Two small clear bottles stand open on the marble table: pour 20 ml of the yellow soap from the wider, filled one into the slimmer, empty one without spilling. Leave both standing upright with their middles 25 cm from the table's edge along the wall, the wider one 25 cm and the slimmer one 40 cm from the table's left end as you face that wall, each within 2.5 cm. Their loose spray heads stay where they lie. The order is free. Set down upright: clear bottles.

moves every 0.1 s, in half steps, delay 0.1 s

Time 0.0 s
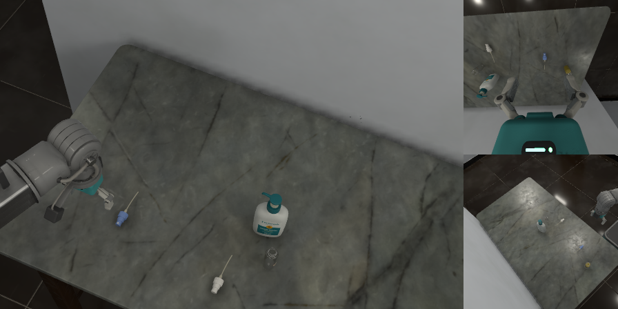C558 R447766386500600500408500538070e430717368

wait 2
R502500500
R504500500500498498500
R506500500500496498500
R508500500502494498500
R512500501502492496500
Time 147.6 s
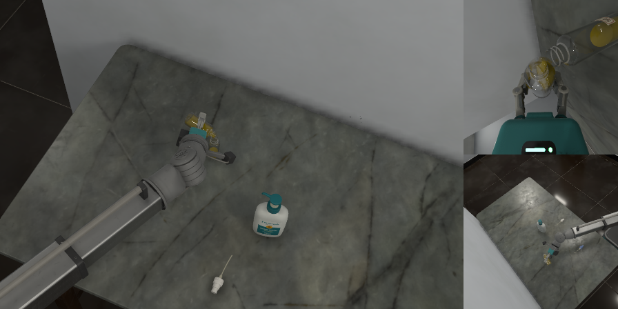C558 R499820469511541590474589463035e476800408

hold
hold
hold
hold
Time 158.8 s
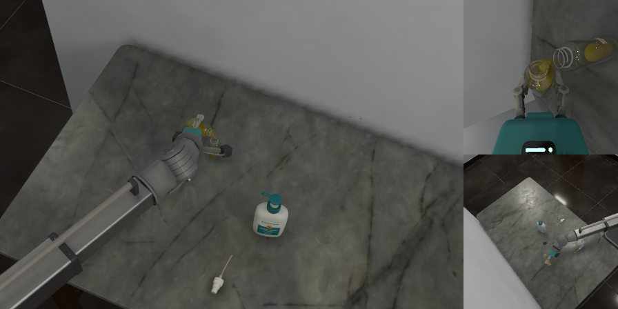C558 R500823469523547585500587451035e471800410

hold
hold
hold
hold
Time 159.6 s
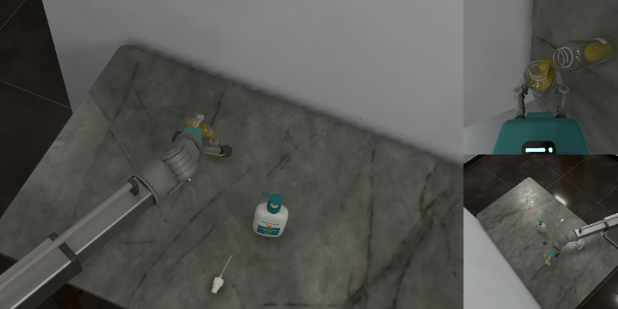C558 R500823469523547585500587451035e471800410

hold
hold
hold
hold
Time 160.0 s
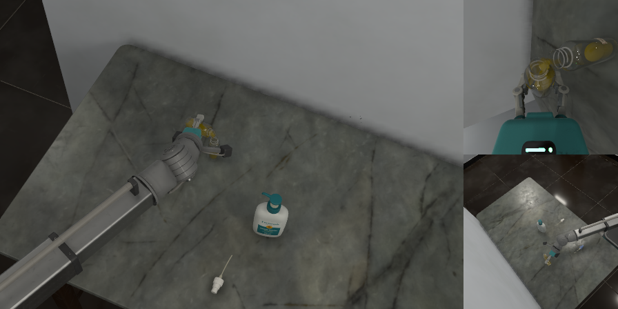C558 R500823469523547585500587451035e471800410

hold
hold
hold
hold
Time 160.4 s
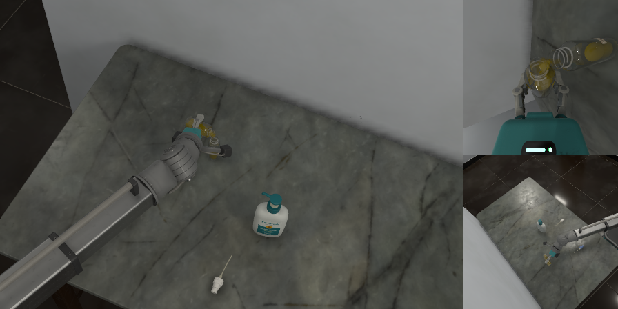C558 R500823469523547585500587451035e471800410

hold
hold
R500498500500500502500
R500498500502500504500
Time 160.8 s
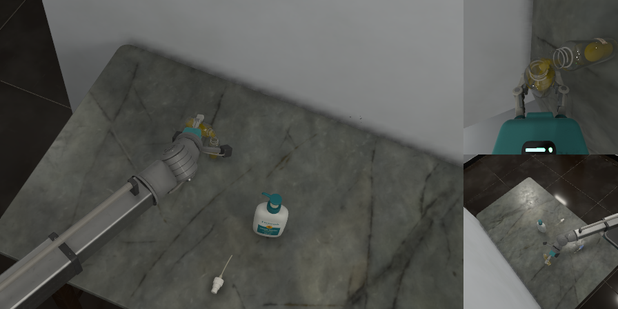C558 R500823469523547585500587451035e471800410

R500496500504500506500
R500496500504500508500
R500496500506500510500
R500494498505500512500
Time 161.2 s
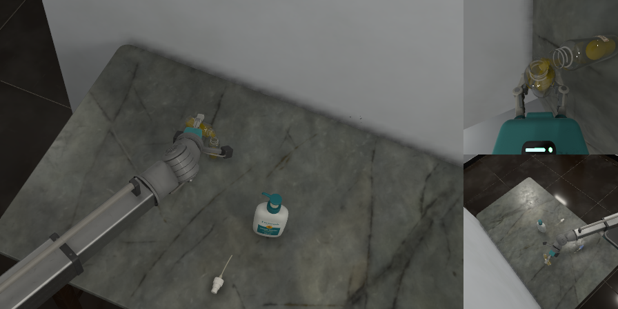C558 R500823469521546586496589454035e472800410

R498494498505500512500
R500494498505500512500
R500494500505500512500
R502494500505500512500
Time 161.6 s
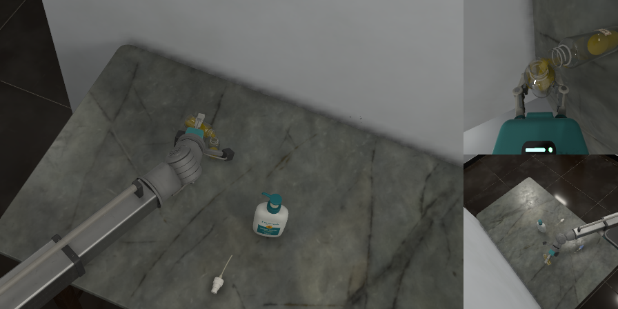C558 R499822469516544588487590458035e473800409

R500494500505502512500
R500494498505502512500
R500494498504500510500
R502496500504500508500
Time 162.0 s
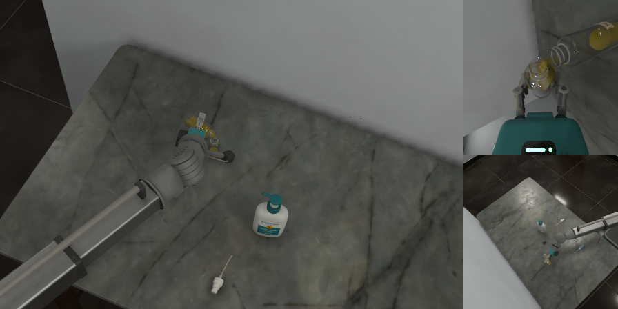C558 R500821469513542590479590461035e475800408

R500496500502500508500
R498498500502500506500
R500498500
hold
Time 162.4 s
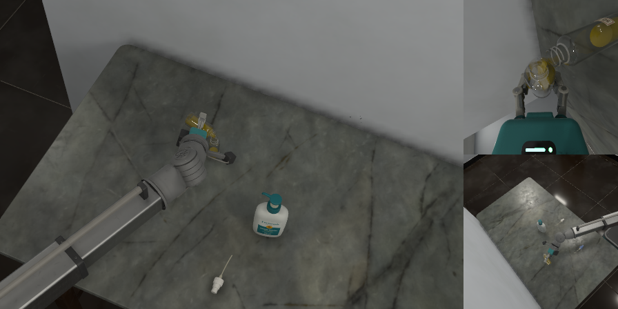C558 R500820469511541591474589463035e476799407

R500498500
hold
hold
hold
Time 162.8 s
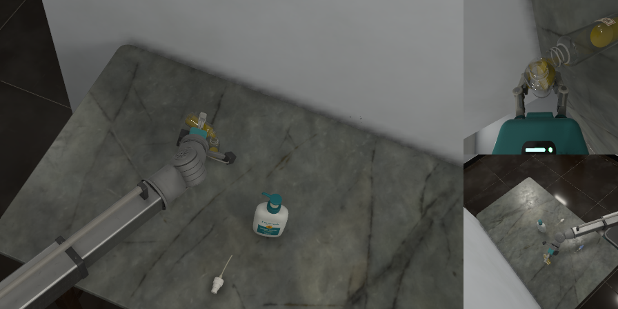C558 R500820469511541591474589463035e476800407

hold
hold
hold
hold
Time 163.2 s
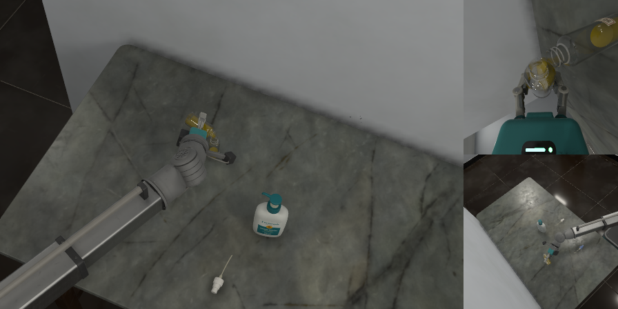C558 R500820469511541591474589463035e476800407

hold
hold
hold
hold
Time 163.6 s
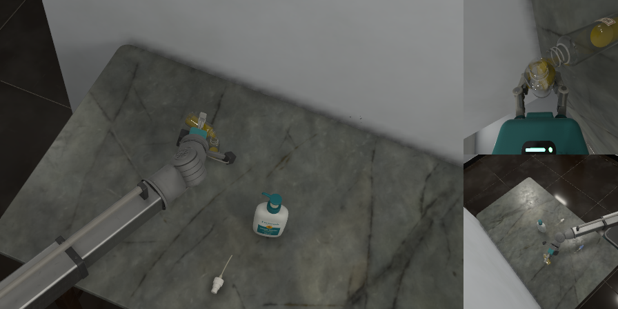C558 R500820469511541591474589463035e476800407

hold
hold
hold
hold
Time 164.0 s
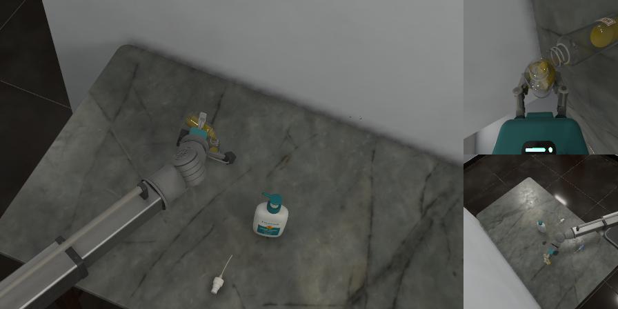C558 R500820469511541591474589463035e476800407

hold
hold
hold
hold
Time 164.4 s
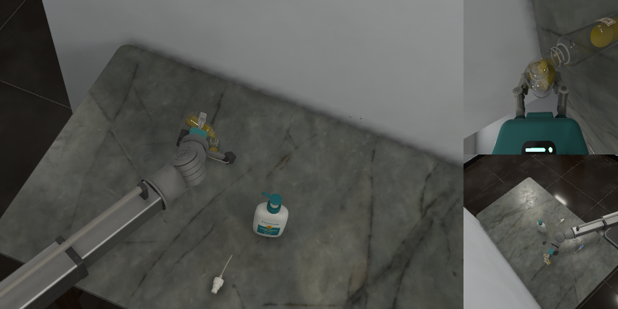C558 R500820469511541591474589463035e476800407

hold
hold
hold
hold
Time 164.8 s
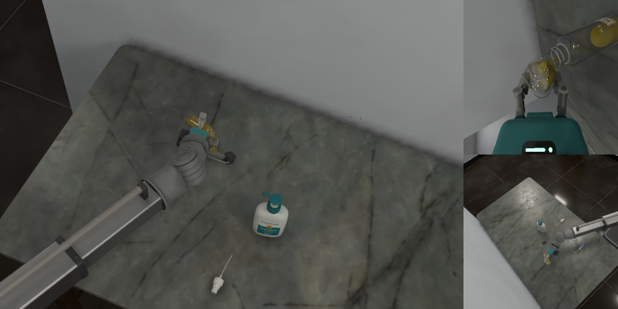C558 R500820469511541591474589463035e476800407

hold
hold
hold
hold
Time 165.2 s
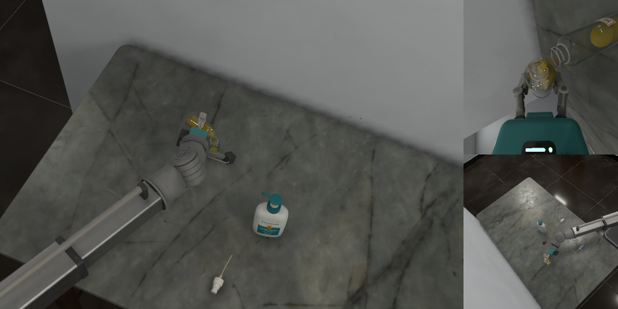C558 R500820469511541591474589463035e476800407

hold
hold
hold
hold
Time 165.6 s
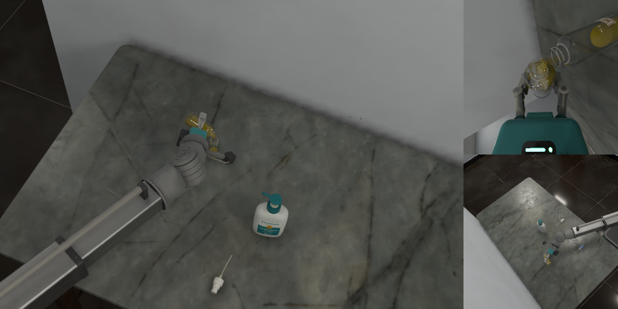C558 R500820469511541591474589463035e476800407

hold
hold
hold
hold
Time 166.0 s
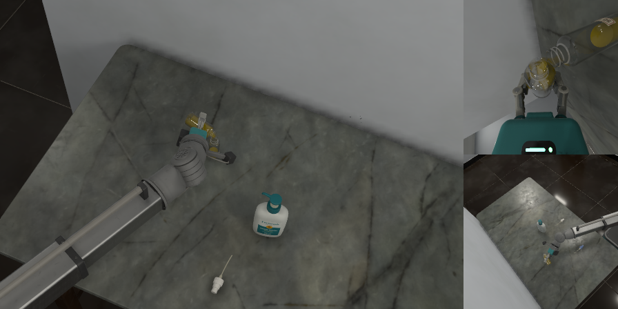C558 R500820469511541591474589463035e476800407

hold
hold
hold
hold
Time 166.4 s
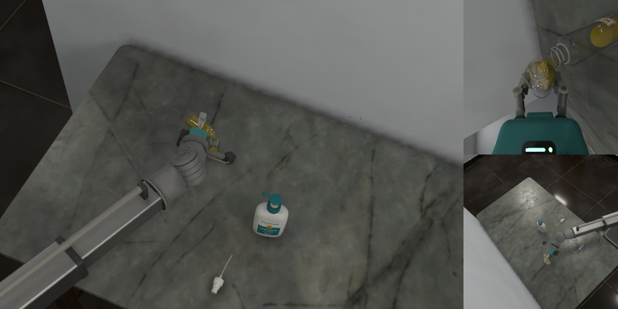C558 R500820469511541591474589463035e476800407

hold
hold
hold
hold
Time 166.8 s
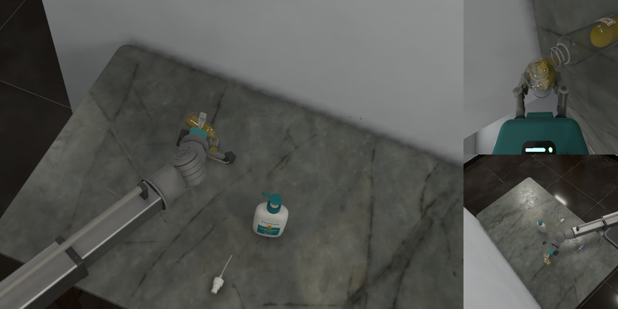C558 R500820469511541591474589463035e476800407

hold
hold
hold
hold
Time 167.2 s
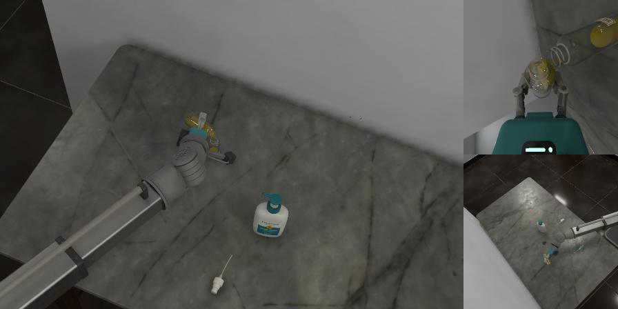C558 R500820469511541591474589463035e476800407

hold
hold
hold
hold
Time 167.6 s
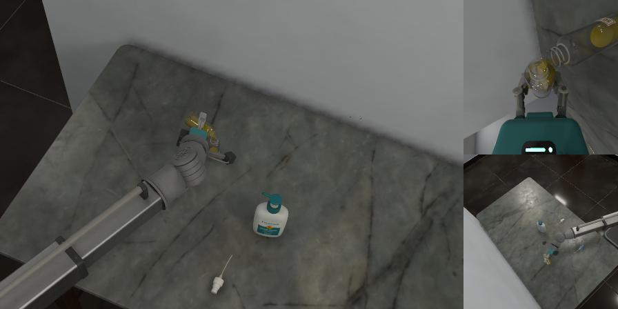C558 R500820469511541591474589463035e476800407

hold
hold
hold
hold
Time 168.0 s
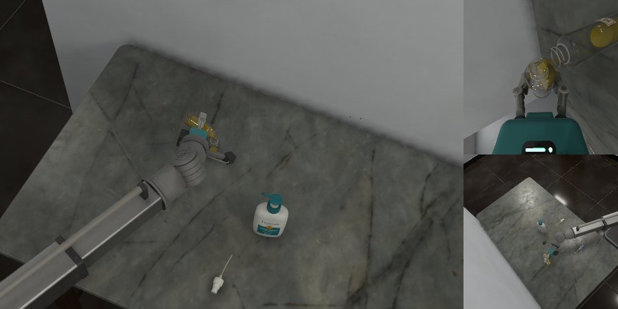C558 R500820469511541591474589463035e476800407

hold
hold
hold
hold
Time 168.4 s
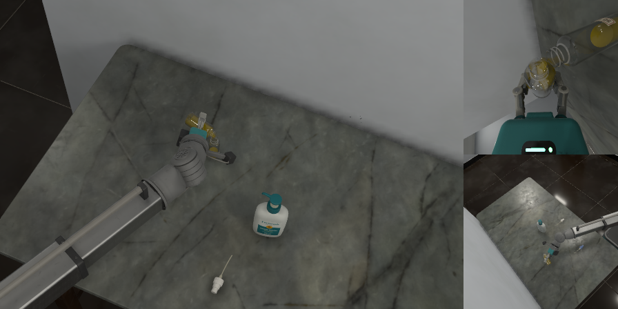C558 R500820469511541591474589463035e476800407

hold
hold
hold
hold
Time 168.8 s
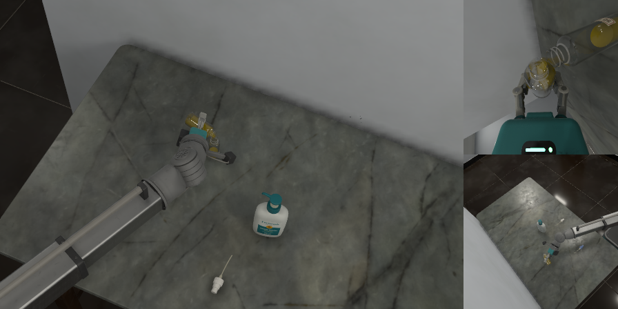C558 R500820469511541591474589463035e476800407

hold
hold
hold
hold
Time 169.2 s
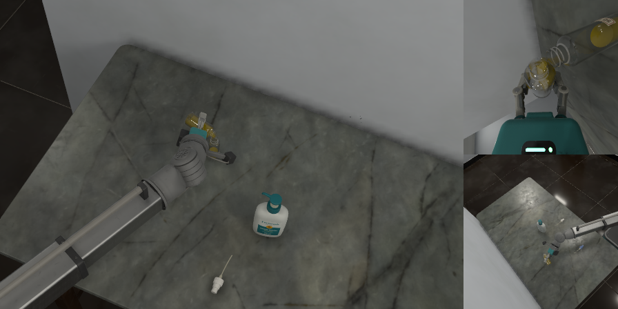C558 R500820469511541591474589463035e476800407

hold
hold
hold
hold
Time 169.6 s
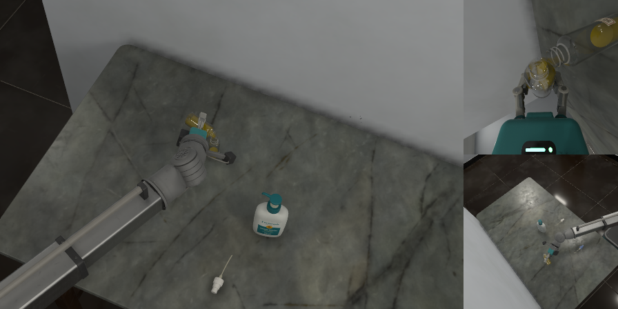C558 R500820469511541591474589463035e476800407

hold
hold
hold
hold
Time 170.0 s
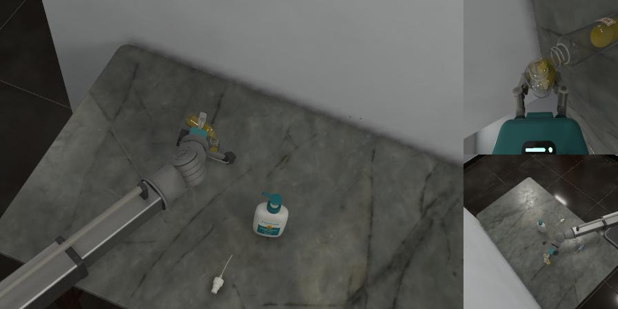C558 R500820469511541591474589463035e476800407

R500500500498500502500
R500502498
hold
R500504500500500502500
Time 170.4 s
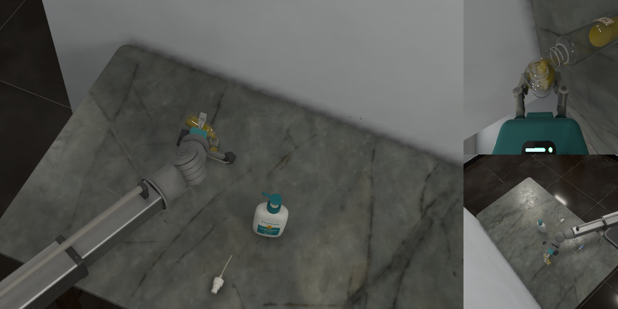C558 R500820469511542590473589462035e476799408

R500504500498500502500
hold
R500500498
hold
